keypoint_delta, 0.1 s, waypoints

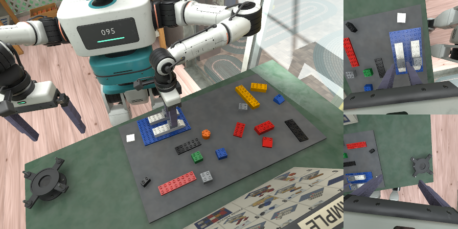R -379 481 356, 0 100 0, -99 0 -13, 128. L -67 638 504, 0 100 0, -36 0 93, 39. Base. Camera 718, -8 77 63, 99 10 0

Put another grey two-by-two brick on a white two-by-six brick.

R500500500 L512492478499500502499500502 B500500500
